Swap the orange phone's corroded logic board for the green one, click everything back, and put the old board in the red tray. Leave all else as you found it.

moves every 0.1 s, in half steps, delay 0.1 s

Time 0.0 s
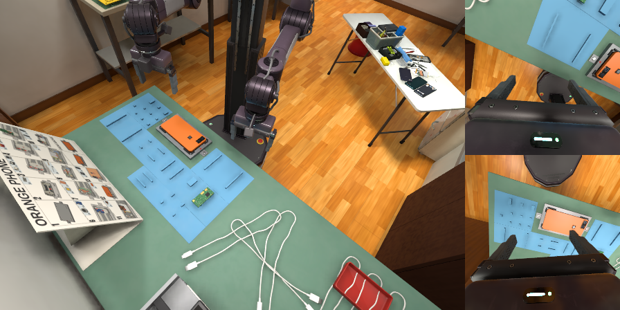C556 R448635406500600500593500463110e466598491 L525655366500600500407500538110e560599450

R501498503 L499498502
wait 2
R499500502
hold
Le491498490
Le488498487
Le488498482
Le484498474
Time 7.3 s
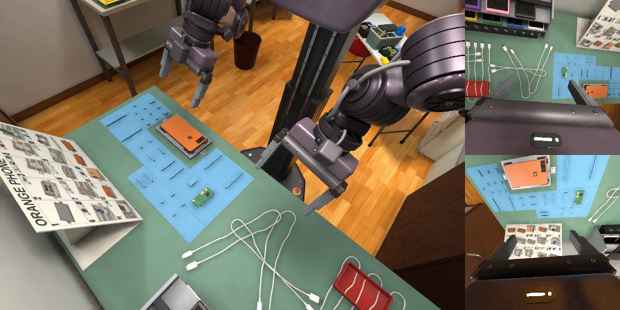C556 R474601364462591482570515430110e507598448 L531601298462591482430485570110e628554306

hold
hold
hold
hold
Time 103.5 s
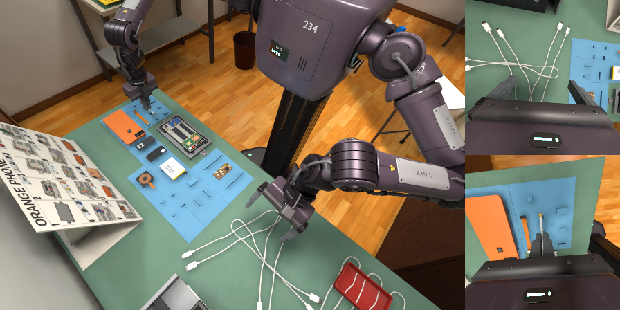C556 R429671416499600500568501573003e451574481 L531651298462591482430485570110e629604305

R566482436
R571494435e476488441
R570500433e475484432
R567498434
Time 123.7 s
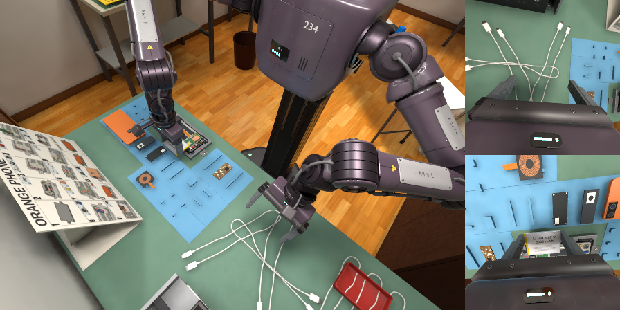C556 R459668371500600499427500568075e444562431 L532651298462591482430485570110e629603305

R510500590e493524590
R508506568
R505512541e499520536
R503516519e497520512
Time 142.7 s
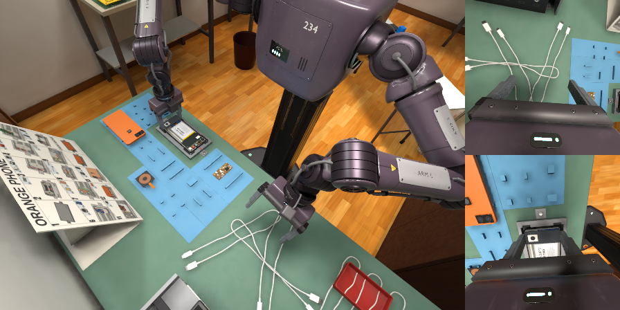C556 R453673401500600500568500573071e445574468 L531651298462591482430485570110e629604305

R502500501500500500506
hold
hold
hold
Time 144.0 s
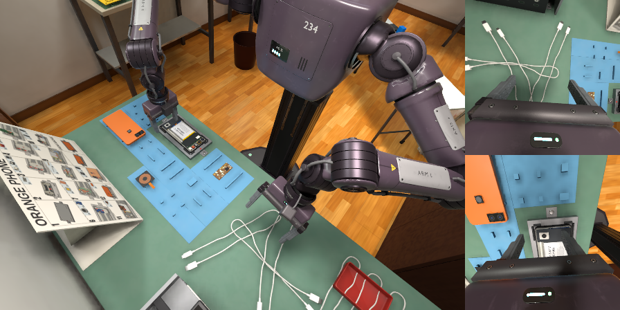C556 R448673396500600500568500573077e444573464 L531651298462591482430485570110e629604305

R490502487
R499504497
R501506503
R501506503
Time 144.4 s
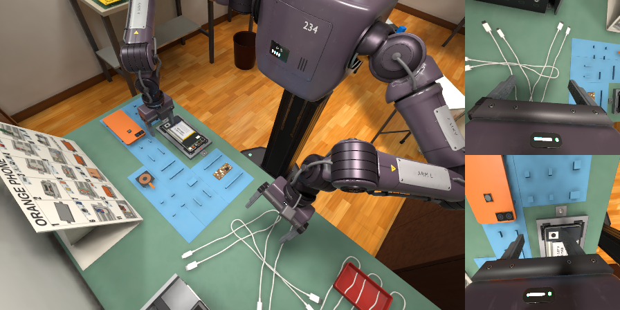C556 R446674393500600500568500574077e443574460 L531651298462591482430485570110e629603305

hold
hold
hold
R501494503
R500482500499500502475
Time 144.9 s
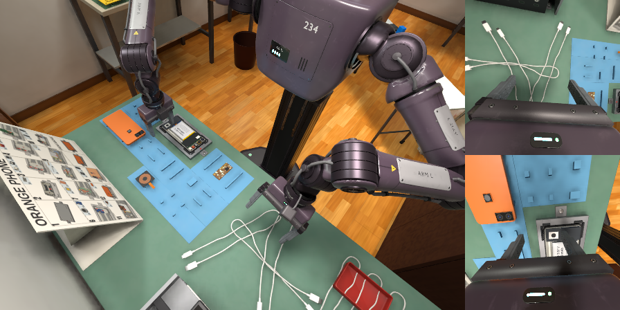C556 R446674393500600500568500574077e443574460 L531651298462591482430485570110e629604305

R500474485
R498474467
R494484439e491490441
R490494416e492490411
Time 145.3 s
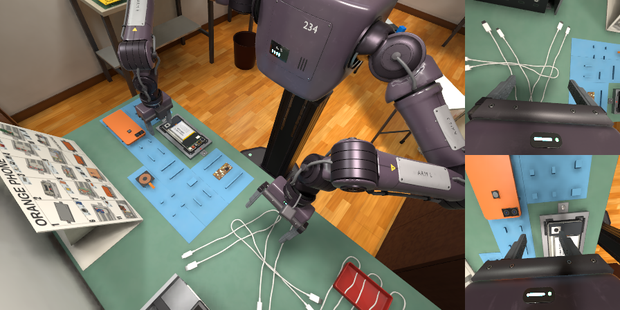C556 R445669389500600500568500574060e443572457 L531651298462591482430485570110e629604305

R490498406e496496406
R490498406e504500403
R489498408e509504407
R490498406e516504405
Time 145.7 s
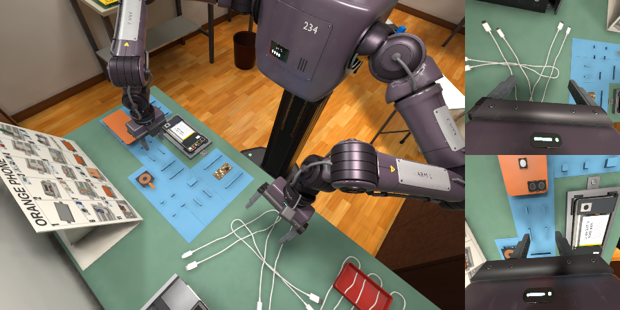C556 R442669369500600500568500574052e442571438 L531651298462591482430485570110e629603305

R491500408e526506403
R490500412
R491504430
R495510453
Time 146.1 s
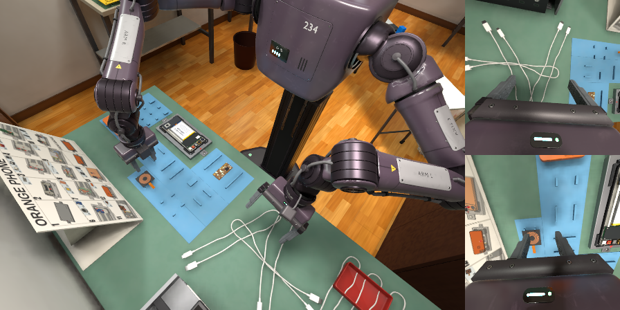C556 R440669348500600500568500574052e447572417 L532651298462591482430485570110e629603305

R497512480
R499512497
R500510504
R501506503
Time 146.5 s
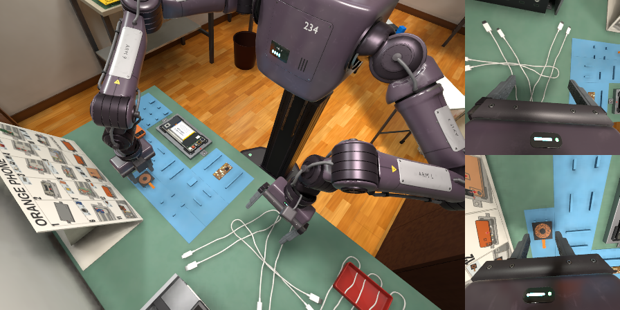C556 R439672341500600500568500574052e450575410 L532651298462591482430485570110e629603305

R499502502
hold
hold
hold
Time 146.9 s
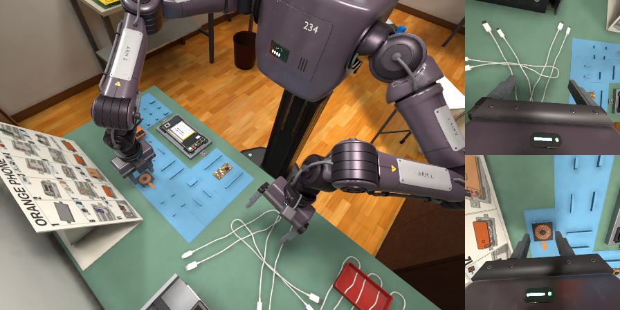C556 R439673341500600500568500574052e450575410 L532651298462591482430485570110e629603305

hold
hold
R500498504
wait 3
R501508503
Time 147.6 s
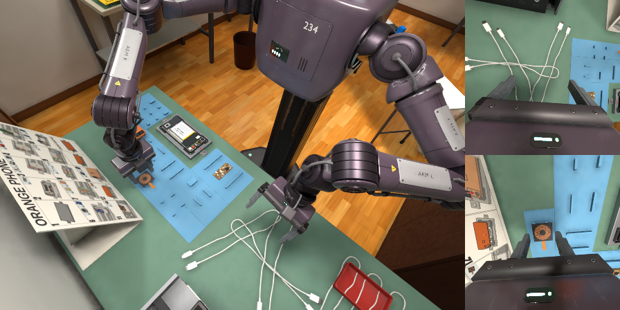C556 R439673342500600500568500574052e450575410 L532651298462591482430485570110e629603305

R500518504
R500522504
R501520503
R503514503
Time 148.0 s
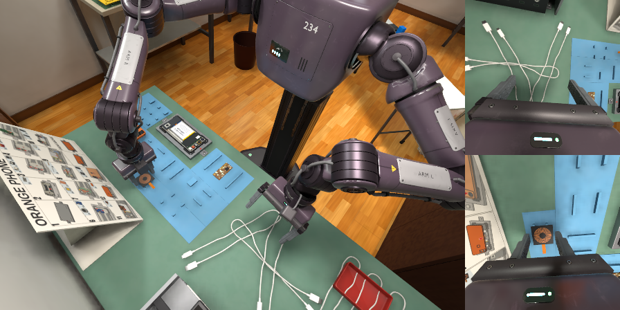C556 R439677342500600500568500573052e450577409 L532651298462591482430485570110e629603305

hold
R501500503
R501500503498498499484
hold
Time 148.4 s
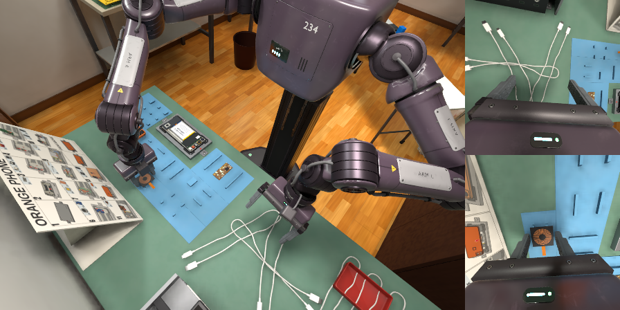C556 R439678342500600500568500574052e451578409 L532651298462591482430485570110e629603305

R500498504500500500500
hold
hold
hold
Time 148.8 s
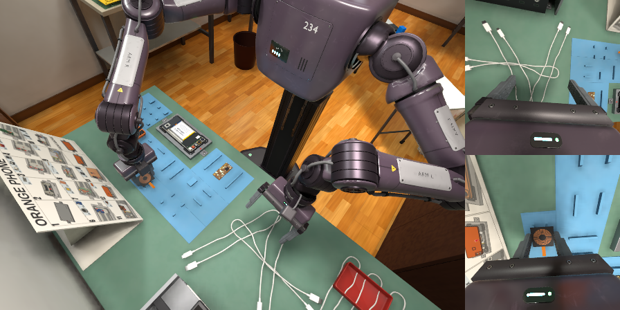C556 R439678342500600500567500574045e450578410 L532651298462591482430485570110e629603305

hold
R499494502
R499490502
R501484503
R501482503
R501488503
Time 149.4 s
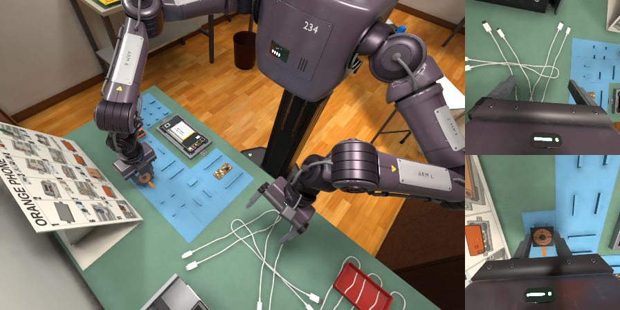C556 R439676342500600500567500574045e450577410 L532651298462591482430485570110e629603305

hold
R501498503
hold
R502496505
R509486521
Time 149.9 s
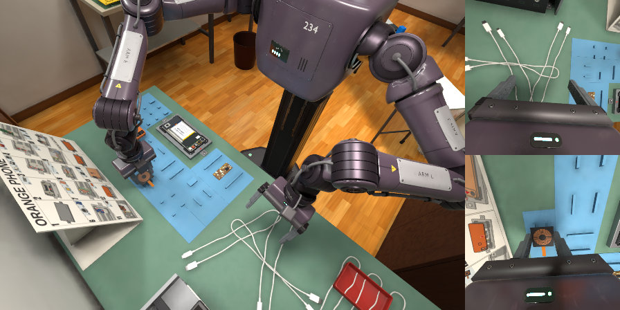C556 R439675342500600500567500574045e450577410 L532651298462591482430485570110e629603305

R519474540
R530470566
R541474587e471478579
R547486598
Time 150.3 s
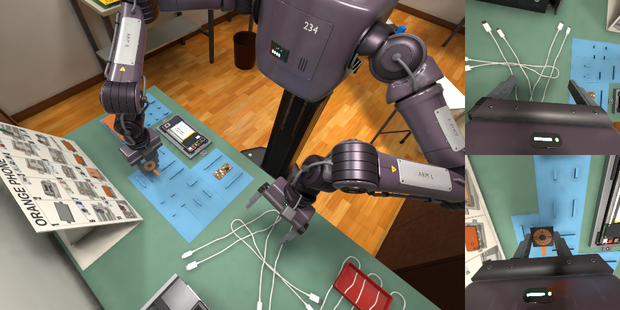C556 R444670352499600499567501574045e446574420 L532651298462591482430485570110e629603305

R547494598
R547500598
R548500596
R548500596
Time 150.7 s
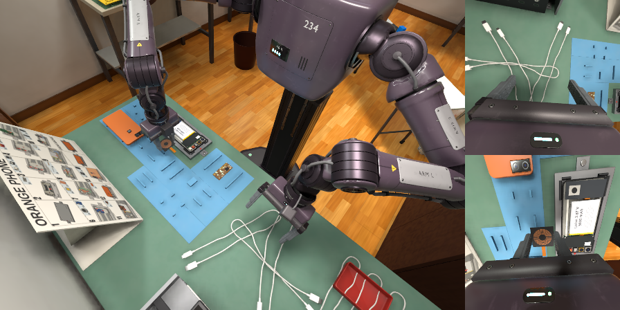C556 R455668374499600499567501574045e442572439 L531651298462591482430485570110e629603305

R546500591e504500572
R535504570e504496549
R523508546e504504527
R513516522
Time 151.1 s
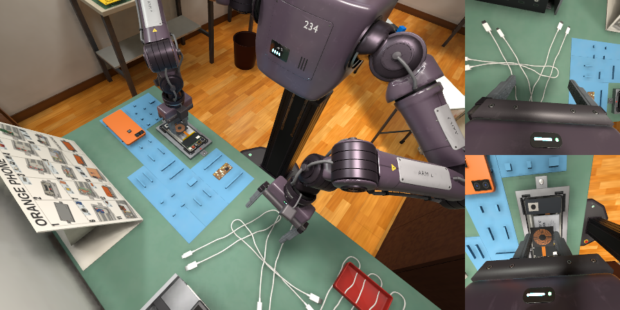C556 R463669391500600499567501574045e442572455 L531651298462591482430485570110e629603305

R503518508
hold
R500502500
hold
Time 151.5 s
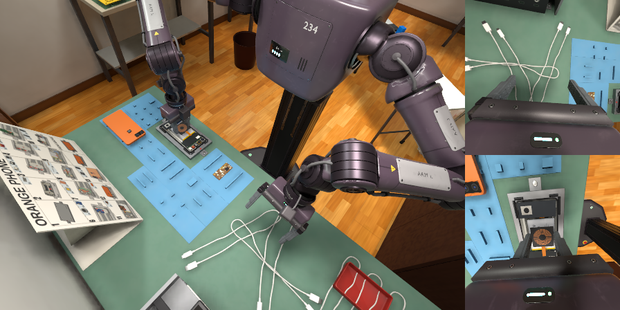C556 R464672393500600500567500574045e443574457 L531651298462591482430485570110e629604305

hold
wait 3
R503500499
hold
hold
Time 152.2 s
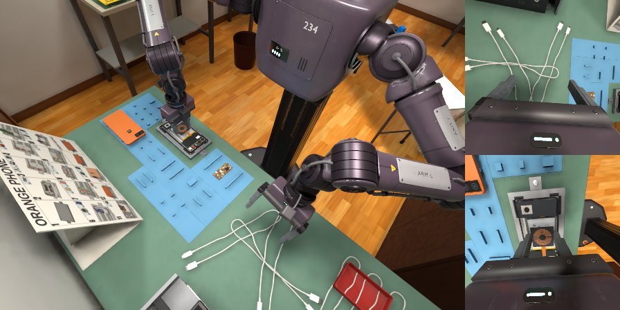C556 R464672392500600500567500574045e442574457 L531651298462591482430485570110e629604305

hold
R501504503
R501508503
R501506503
R499504502500498500514
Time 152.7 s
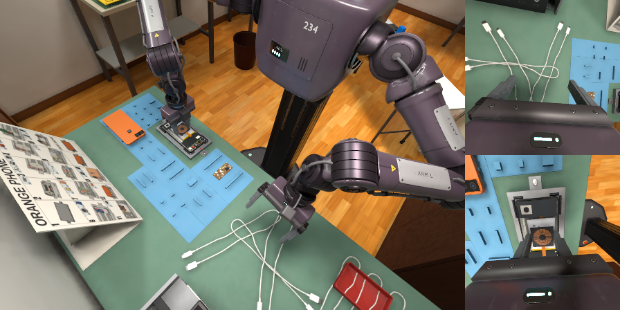C556 R464673392500600500567500574045e442574456 L531651298462591482430485570110e629604305

R499502502500498500505
hold
hold
hold
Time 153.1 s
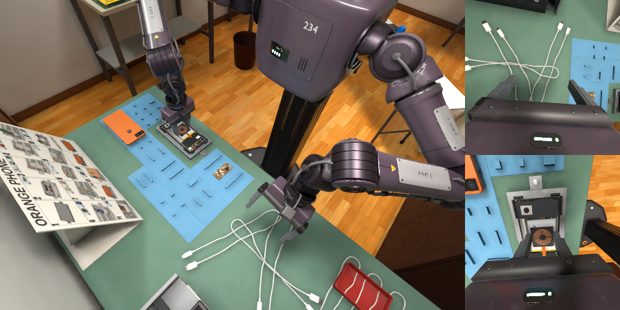C556 R464674392500600500567500575045e442575456 L531651298462591482430485570110e629604305

hold
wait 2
R502494501
R499490497
R490492487
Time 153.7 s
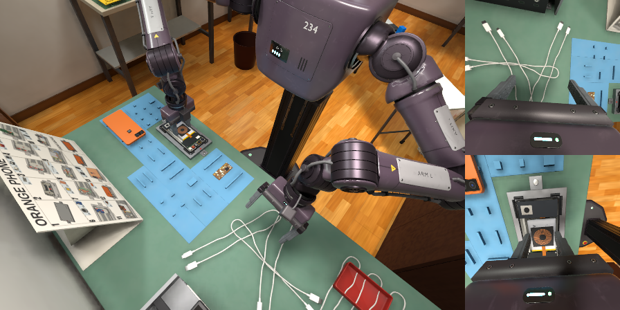C556 R464673392500600500567500575050e442574456 L531651298462591482430485570110e629604305

R481498477500502500500
R480500475
R484500481
R493500491
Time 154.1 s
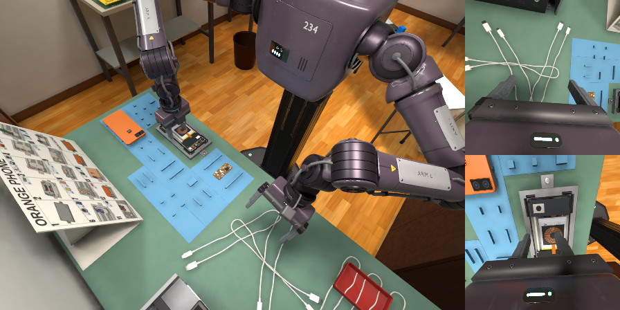C556 R460673387500600500567500574050e442574453 L531651298462591482430485570110e629604305

R500504500
R501506503
R501506503
hold
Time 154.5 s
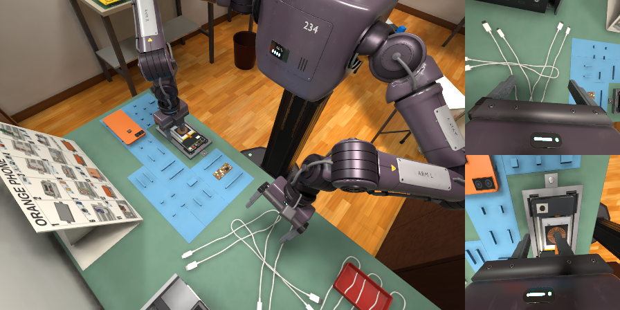C556 R459674387500600500567500574050e442575452 L532651298462591482430485570110e629604305

hold
R502494501
R499482502499500502539
R485474505
R467474508
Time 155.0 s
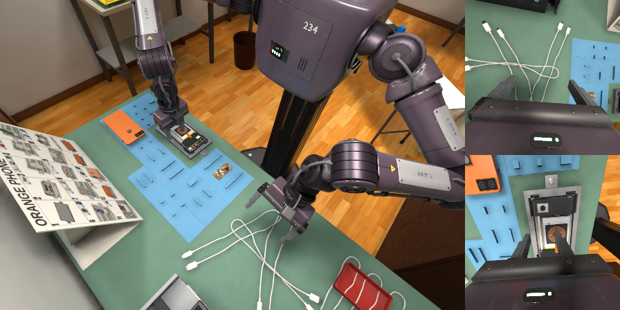C556 R459671387499600500567500574050e442574452 L531651298462591482430485570110e629604305

R439484513
R416494516e503490525
R406498519e503492520
R405498518e502496512
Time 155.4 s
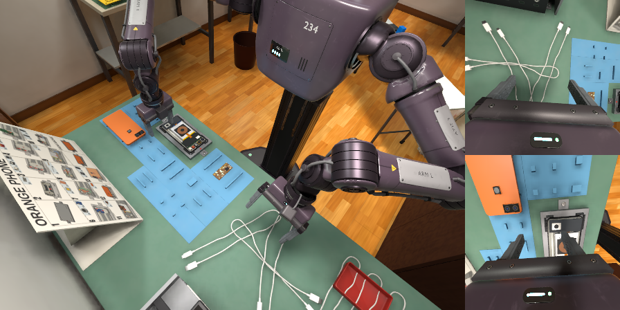C556 R444669390500600500567501574084e443572458 L531651298462591482430485570110e629604305

R406500521500500500500e501500503
R406500519e499498497
R406498519e497498490
R412498517e497498481
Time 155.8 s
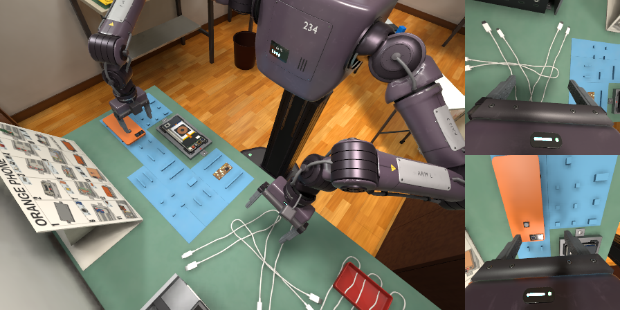C556 R422669394500600500567500574089e443571460 L531651298462591482430485570110e629604305

R430502513
R453504509
R478508506
R495512502
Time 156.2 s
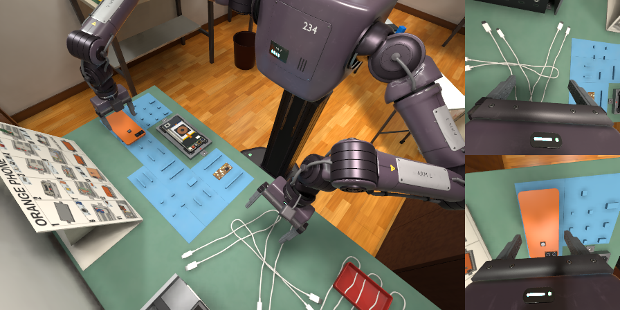C556 R408670396500600500567500574089e443572456 L531651298462591482430485570110e629604305

R502510501
R502504501
R502500501
hold
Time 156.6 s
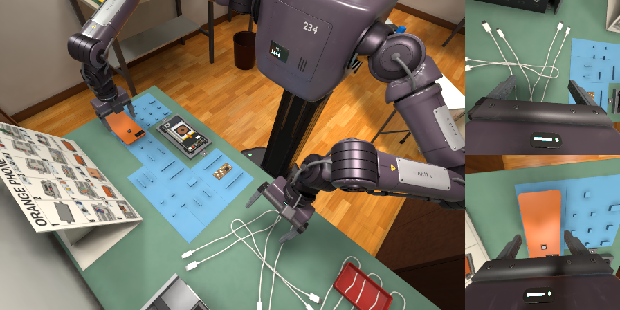C556 R408672396500600500567500574089e442572456 L531651298462591482430485570110e629604305

hold
hold
hold
R504498501
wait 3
R502508501
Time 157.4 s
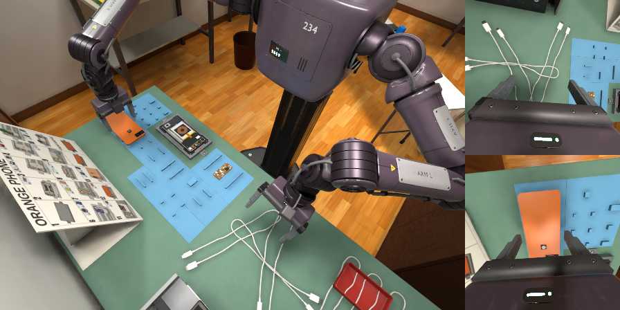C556 R408672397500600500567500574089e442572456 L531651298462591482430485570110e629604305

R504516501
R504520501
R502520501
R502514501
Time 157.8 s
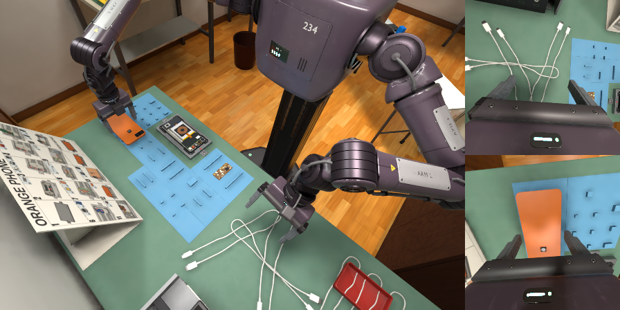C556 R408675397500600500567500574089e442574455 L531651298462591482430485570110e629604305

hold
hold
R502498501500500500483
hold
hold
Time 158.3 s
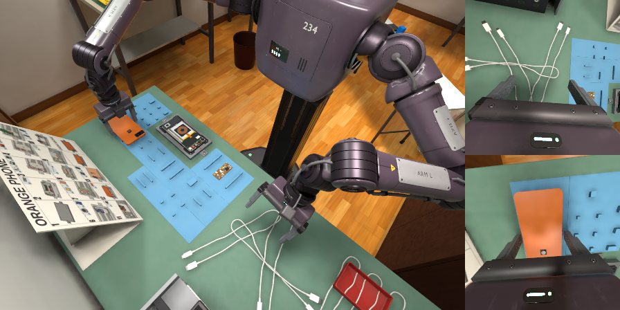C556 R408677396500600500567500574089e442575454 L531651298462591482430485570110e629604305

hold
hold
hold
hold
R503496503
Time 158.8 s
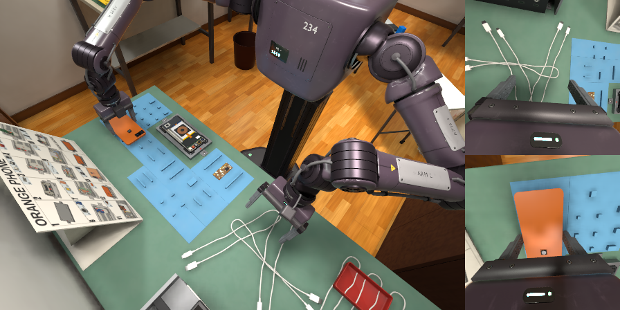C556 R408677396500600500567500574081e442575454 L531651298462591482430485570110e629604305

R503490503
R502484501
R502480501
R502486501
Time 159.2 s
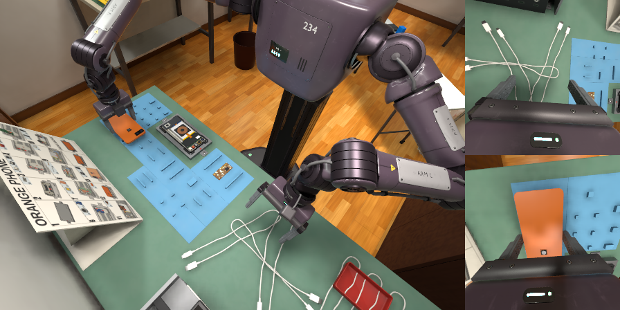C556 R408675397500600500567500574081e442574455 L531651298462591482430485570110e629604305

hold
hold
R522486500
R545472496
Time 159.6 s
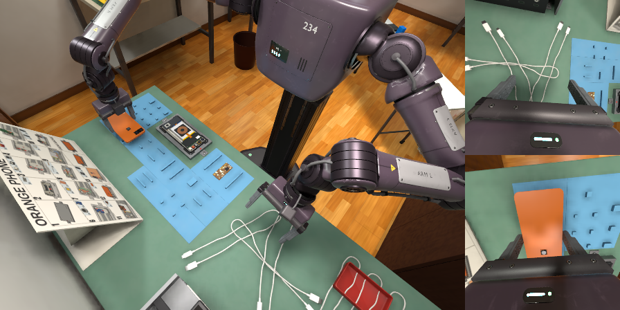C556 R409674397500600500567500574081e442573456 L531651298462591482430485570110e629604305

R574472493
R599478490
R608488489e502494512
R608496487e500494496
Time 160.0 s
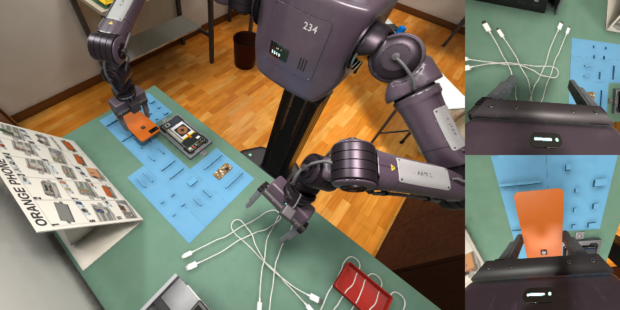C556 R426668394499600500567501574081e443572461 L531651298462591482430485570110e629604305

R608500487
R608500489
R608500489
R603500489
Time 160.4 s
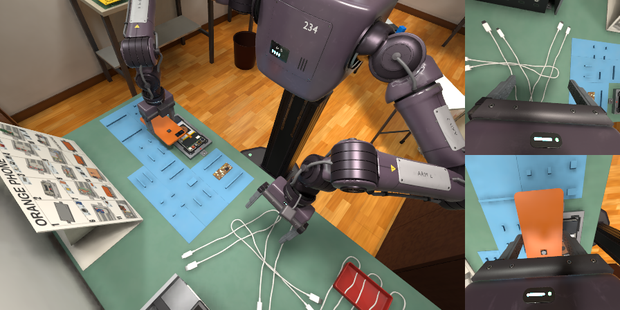C556 R450669391499600500567501574081e443572460 L531651298462591482430485570110e629604305

R581504491
R553508495
R527514498
R508516501
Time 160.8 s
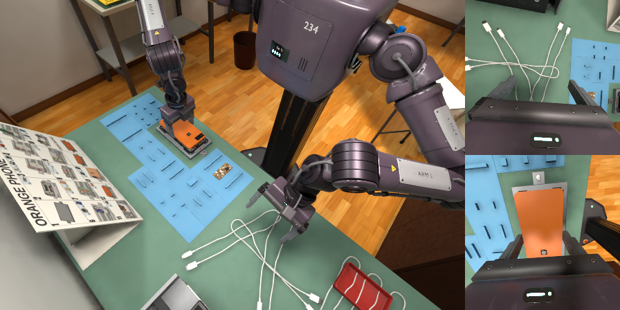C556 R466670389500600500567500574081e442574454 L532651298462591482430485570110e629604305

R501510503
R499502502
hold
hold
hold
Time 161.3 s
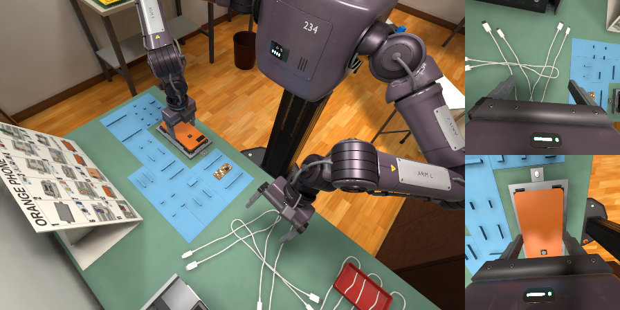C556 R466672389500600500567500574081e442575453 L531651298462591482430485570110e629604305

hold
R499500502
hold
hold
R501498503
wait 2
R502504501e499496491
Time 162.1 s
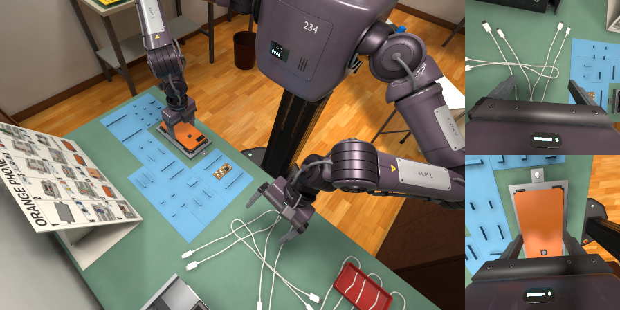C556 R465672389500600500567500574081e442575453 L531651298462591482430485570110e629604305

R502508501
R501506503
R501506503
hold
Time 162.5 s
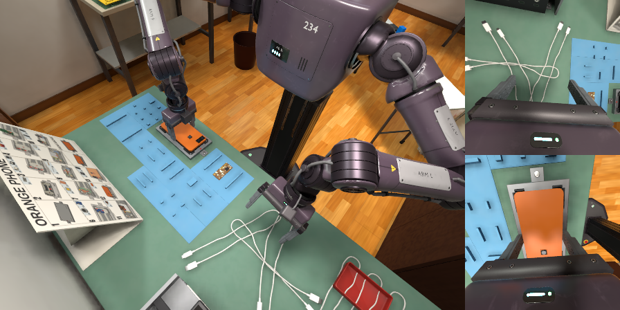C556 R466674389500600500567500574081e442574453 L531651298462591482430485570110e629603305

R502504501
R502508501
R501508503
R501508503
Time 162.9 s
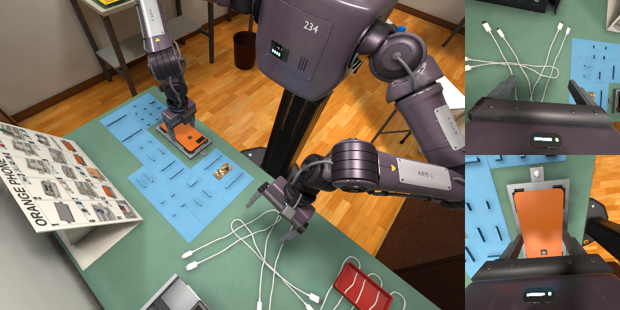C556 R465674389500600500567500574081e442575452 L531651298462591482430485570110e629603305

hold
hold
R501502503
R501496503
hold
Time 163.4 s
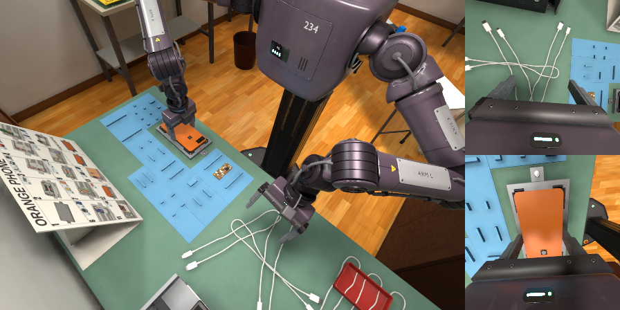C556 R465674389500600500567500574081e442575453 L531651298462591482430485570110e629604305

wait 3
R502498501
R502500501500500500514
R502500501500500500508
hold
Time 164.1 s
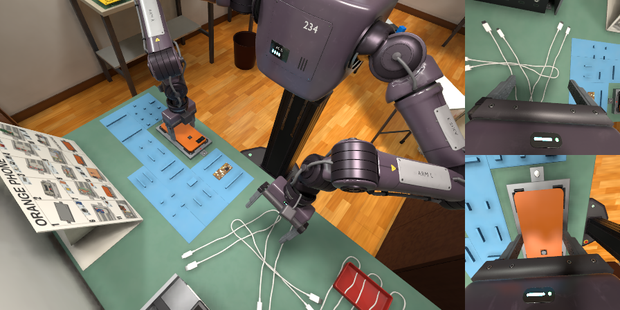C556 R465674389500600500567500574081e442575453 L531651298462591482430485570110e629603305

hold
hold
hold
hold
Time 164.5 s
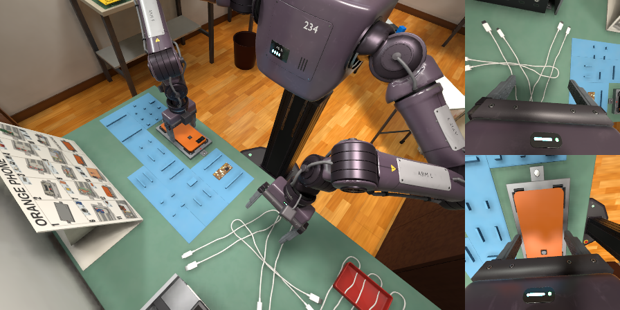C556 R466674389500600500567500574089e442575452 L531651298462591482430485570110e629603305

hold
R501494503 L493498517498510495468e482486484
R501488503 L485498533494522489500e467468470
R499480502 L479498543493532486500e452454464
R499476502 L473498552491538484500e438448461
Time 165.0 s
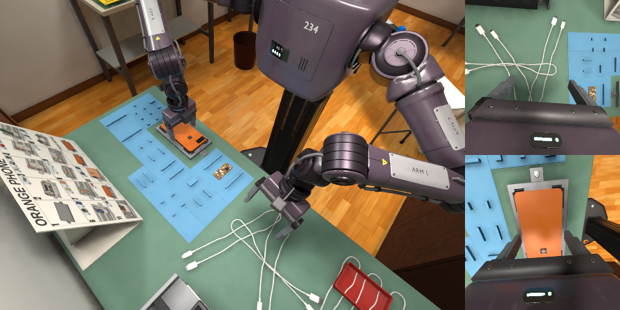C556 R466673390500600500567500574089e442574453 L529651302465592483438490578109e625600302

R500468504 L471498557490544481500e420440462
R499458508 L470498565491550479500e409440468
R495450513 L468498569492552477500e400444476
R491446522e507472531 L468500571494554478500e396442487
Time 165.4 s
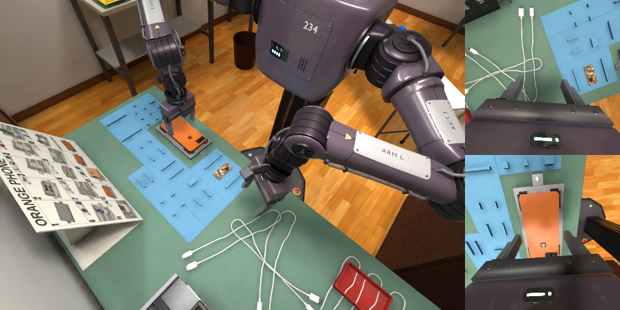C556 R465665390500600500567500574089e442572455 L522651316473596488469504595078e609587294

R488446532e511466539 L466502570495556481500e397446500
R483446536e514468546 L466508570497556481500e396448508
R485452537e515476545 L465520572499556480500e394448518
R488460532e513486537 L466536570498556482500e394450529
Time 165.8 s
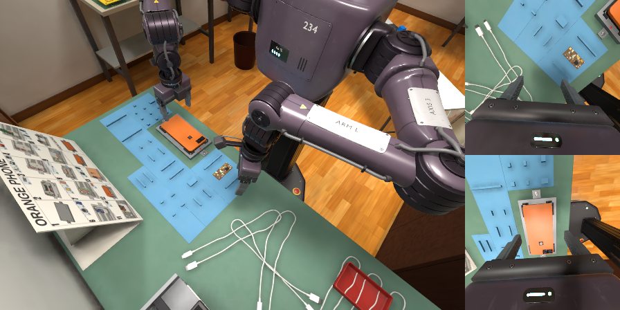C556 R462653397500600499567501574089e445565465 L514653331484599493512509599078e586575293

R490470524e511488526 L466550570500556483500e395456538
R495480513e507488516 L467560568502556484500e398478546
R500488506 L469562561503552486500e413506545
L478554549504540491500e435524539
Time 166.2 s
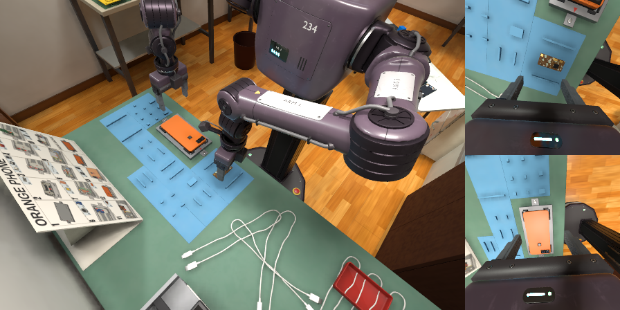C556 R459647402500600499567501574089e448563472 L506665347496600497554505584078e562566302

R504496500 L487542533505526493500
L497526514503512499500
L503514503
L504506500
